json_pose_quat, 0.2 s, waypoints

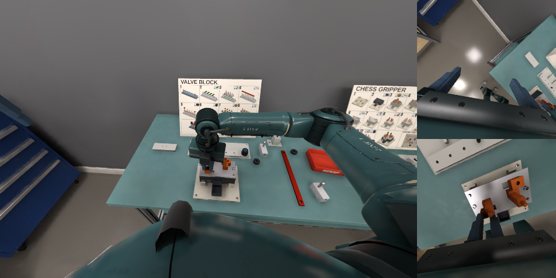R 396 -62 959, 0 0 -100, -37 -93 0, 15. L 403 400 1210, 24 8 -97, 34 -94 0, 110. Base. Head -10 45. Camera 109 -14 1396, 70 -12 -71, -17 -98 0
{"right": {"position": [0.396, -0.062, 0.959], "rotation": [0.001, 0.982, -0.189, 0.002], "gripper": 0.015}, "left": {"position": [0.403, 0.400, 1.210], "rotation": [0.021, -0.977, -0.171, -0.128], "gripper": 0.110}, "base": [0.000, 0.000, 0.000], "head": [-0.176, 0.785]}

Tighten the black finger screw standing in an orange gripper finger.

{"right": {"position": [0.395, -0.064, 0.959], "rotation": [0.000, 0.999, -0.051, 0.002], "gripper": 0.000}, "left": {"position": [0.404, 0.400, 1.210]}}
